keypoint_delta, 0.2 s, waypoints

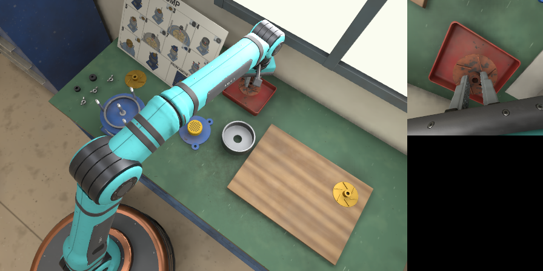R 191 846 539, 0 100 0, -100 0 -10, 21. Camera 922, 2 93 37, 100 -2 0

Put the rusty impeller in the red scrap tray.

R500506501480500498521500502
